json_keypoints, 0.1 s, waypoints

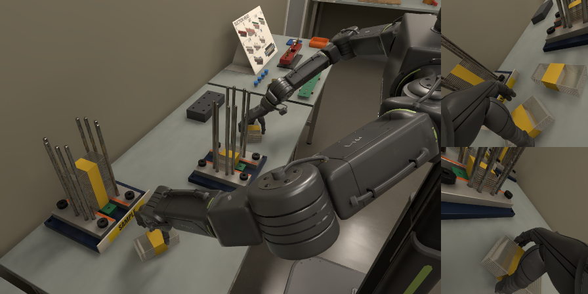R 498 -198 23, 0 0 -100, 88 48 0, 70, tips 13 -2 105, 20 81 106, 5 80 106, -8 34 55, -18 33 50. L 551 366 66, 0 0 -100, -86 51 0, 76, tips 12 5 105, 20 -84 105, 6 -84 105, -9 -33 55, -18 -33 50. Base. Camera 215 734 691, 33 -72 -61, -91 -42 1
{"right": {"points": [497.5, -198.1, 143.4, 458.0, -219.8, 23.4, 537.2, -176.6, 23.4], "thumb": [12.8, -2.3, 104.5], "index": [20.2, 80.7, 105.5], "middle": [4.8, 80.1, 105.6], "ring": [-8.4, 33.8, 55.2], "little": [-17.6, 32.8, 49.9]}, "left": {"points": [551.1, 366.4, 185.8, 509.9, 390.6, 65.7, 592.4, 341.8, 65.8], "thumb": [12.4, 4.9, 104.6], "index": [20.0, -83.6, 105.2], "middle": [5.5, -83.5, 105.1], "ring": [-8.7, -33.4, 55.4], "little": [-17.9, -32.8, 49.7]}, "base": [0.0, 0.0, 0.000]}

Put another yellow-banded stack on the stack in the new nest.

{"right": {"points": [496.7, -198.1, 143.3, 458.1, -220.2, 23.2, 536.3, -176.7, 23.4], "thumb": [12.8, -2.0, 104.5], "index": [20.2, 80.9, 105.5], "middle": [4.7, 79.5, 105.6], "ring": [-8.7, 33.9, 54.6]}, "left": {"points": [551.9, 364.6, 185.8, 510.2, 389.0, 65.7, 593.7, 339.7, 65.8], "thumb": [12.2, 5.6, 104.6], "index": [19.9, -83.3, 104.8], "middle": [5.5, -83.7, 105.1], "ring": [-8.8, -34.2, 54.6], "little": [-17.9, -32.8, 49.8]}, "base": [-0.9, 0.4, 0.000]}
